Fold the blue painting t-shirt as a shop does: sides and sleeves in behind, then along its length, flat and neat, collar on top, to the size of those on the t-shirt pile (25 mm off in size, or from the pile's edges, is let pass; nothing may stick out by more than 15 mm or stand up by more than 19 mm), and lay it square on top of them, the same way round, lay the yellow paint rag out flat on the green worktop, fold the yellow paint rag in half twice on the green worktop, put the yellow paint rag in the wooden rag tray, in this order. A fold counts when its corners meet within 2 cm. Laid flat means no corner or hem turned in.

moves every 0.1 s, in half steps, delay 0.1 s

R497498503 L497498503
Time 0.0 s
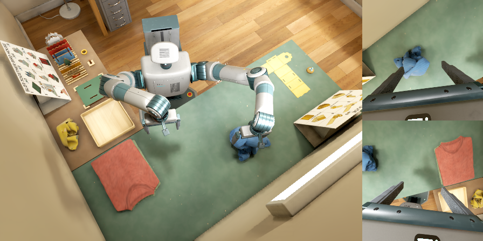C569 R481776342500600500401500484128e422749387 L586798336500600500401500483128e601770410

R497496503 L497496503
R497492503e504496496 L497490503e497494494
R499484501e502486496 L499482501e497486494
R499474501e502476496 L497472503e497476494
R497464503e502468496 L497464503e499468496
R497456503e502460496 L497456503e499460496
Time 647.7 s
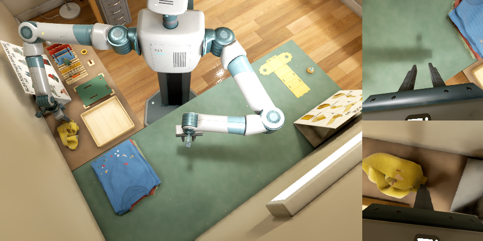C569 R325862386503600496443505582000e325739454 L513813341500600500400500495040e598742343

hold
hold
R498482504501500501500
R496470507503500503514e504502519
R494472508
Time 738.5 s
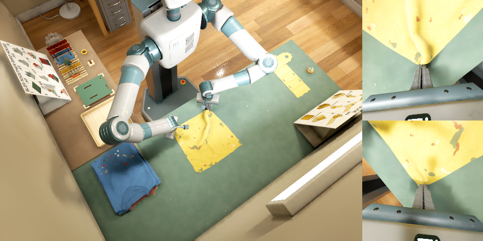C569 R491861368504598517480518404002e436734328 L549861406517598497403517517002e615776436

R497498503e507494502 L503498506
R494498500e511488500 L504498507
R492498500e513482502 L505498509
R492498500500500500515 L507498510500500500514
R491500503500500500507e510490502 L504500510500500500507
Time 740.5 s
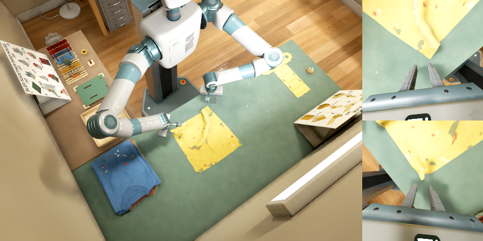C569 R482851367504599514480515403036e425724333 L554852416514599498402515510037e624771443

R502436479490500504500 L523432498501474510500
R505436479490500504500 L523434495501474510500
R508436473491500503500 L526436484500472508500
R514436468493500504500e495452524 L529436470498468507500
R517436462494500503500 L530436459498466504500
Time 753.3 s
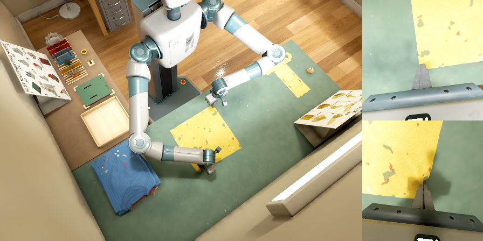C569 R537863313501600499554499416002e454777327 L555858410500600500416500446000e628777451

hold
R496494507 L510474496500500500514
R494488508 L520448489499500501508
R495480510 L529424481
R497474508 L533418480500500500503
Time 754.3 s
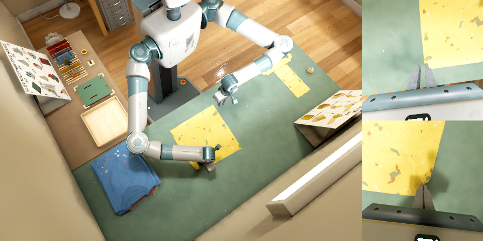C569 R536856315500600500554499416002e452774326 L566836402500600500416500446019e632761454

R498470513 L544458448500500500504
R497470514e504482496 L544458445
R497470511e503486497 L542458445499500499504e493470490
R498476510 L540460446
R498486507501500501500 L540458446499500499505
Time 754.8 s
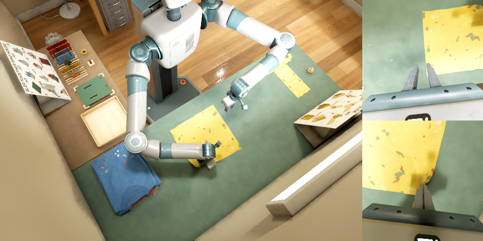C569 R535850318500600500554500416002e451770326 L575827390500600500416500446027e632755453

L541460448
L539460450
L528472466
hold
L504494499
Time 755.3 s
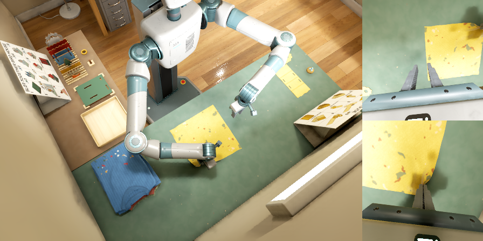C569 R535849318500600500554500416002e451770326 L582821380500600500416500446032e630751450

hold
hold
hold
R498488510497510500500
R498478518497520500500
R496470525500526500500 L500498503
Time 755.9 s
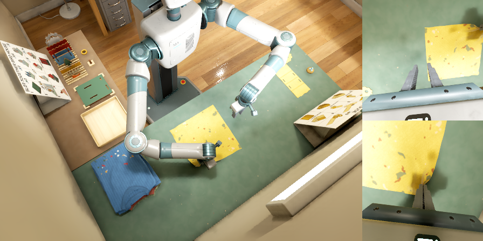C569 R535849318500600500552500415002e450770326 L582820380500600500416500446032e630751451

R496468528500528500500
R498468527500530500500
R498472527500530500500
R498478527501530501500e504488499
R496484528501528501500
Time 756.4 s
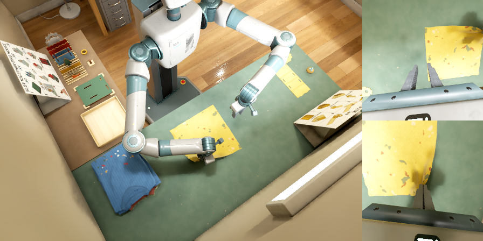C569 R534843323500600499533499405002e449768325 L582820380500600500416500446032e630751450

R498488530500528500500
R498492530500528500500
R499492528500530500500
R502494528500530500500
R503494527500530500500
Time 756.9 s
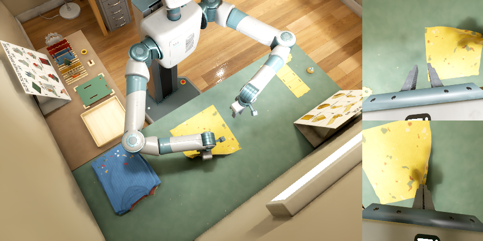C569 R534841329500600499511499401002e449767325 L582820380500600500416500446032e630751450

R501496524500528500500
R499496520
R498498513
hold
R500498506500502500500
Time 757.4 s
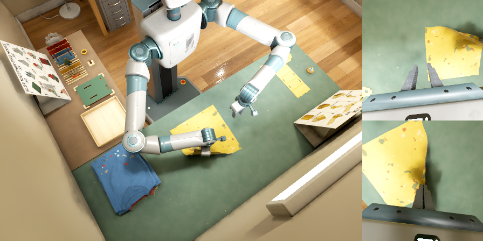C569 R534840333500600499497499400002e450768325 L582820380500600500416500446032e630751450

hold
hold
hold
hold
R500502492497490500500
R499506482496480498500
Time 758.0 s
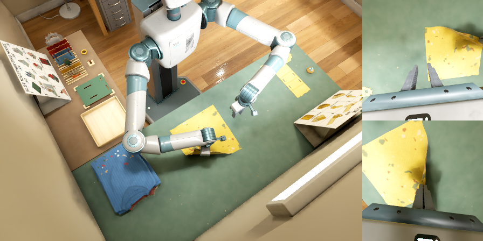C569 R534841333500600499497499400002e450768325 L582820380500600500416500446032e630751450

R500508473493474498500
R500508470493472498500
R501508472492472500500
R501508472492470500500
R501508472492470500500
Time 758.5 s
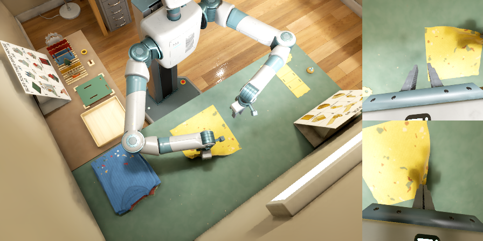C569 R534843326501600495518494402002e449768325 L582820380500600500416500446032e630751450

R500508473490472498500
R501514475489474497500
R502520479487478495500
R505526482486480494500
R503528483486482494500
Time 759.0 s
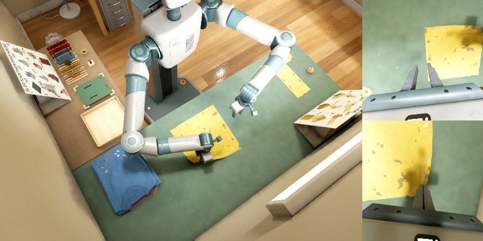C569 R534847321505599487536486408002e447769326 L582820380500600500416500446032e630751450

R505530482486482494500e493510501
R505530482486480494500
R505530482486480494500
R505530482486482494500
R503528486489486494500
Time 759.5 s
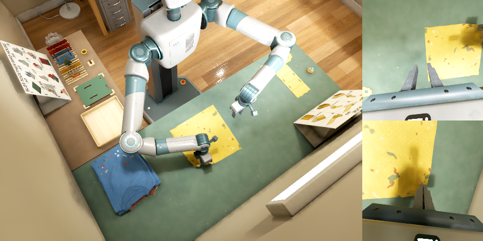C569 R535854316511597479548476415002e444772326 L582820380500600500416500446032e630751450

R502524490489490494500
R502520493492494494500
R503520494492496494500
R503518494492496494500
R503518494492496494500
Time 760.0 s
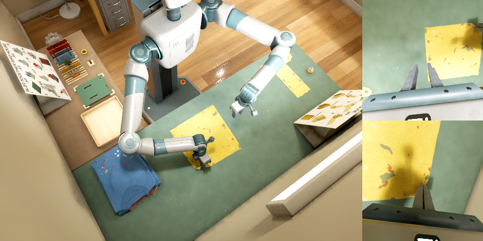C569 R536860314517595473551468420002e442775327 L582820380500600500416500446032e630751451

hold
R500506500496498498514
R501498499497500500507
R503496497500500500511
R506494495
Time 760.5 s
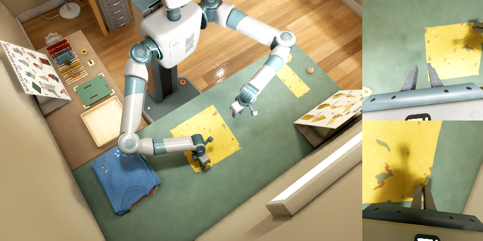C569 R536861313518594471551465421013e442776327 L582820380500600500416500446032e630751451

R506494495500500500507
R504494496
R504494496500500500506
R504494496
R504492496
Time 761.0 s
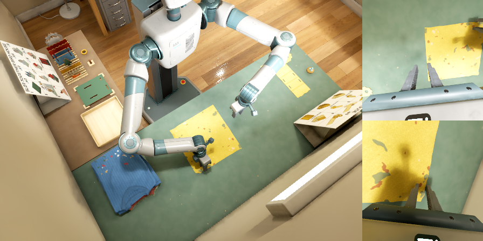C569 R537860311518594471551466421026e442776327 L582820380500600500416500446032e630751450

R501478501
R497464508500500500504
R491452514
R491450517
R495450518508500506500
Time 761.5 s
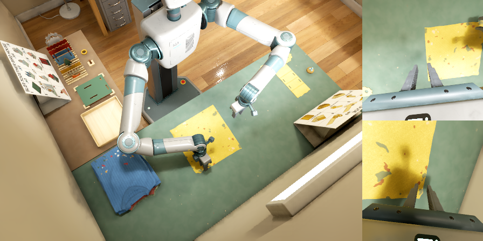C569 R537853312519594471551466421030e441773327 L582820380500600500416500446032e630751450

R502454523518500513500
R503454524526500519500e543466493
R505456526528500518500
R501468518521500513500
hold
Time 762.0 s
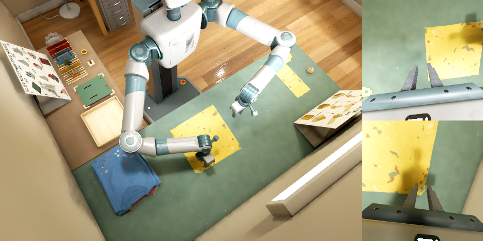C569 R537845316509599487554484417030e447767325 L582820380500600500416500446032e630751450

hold
R500496503
hold
hold
hold
R496506501501516501500
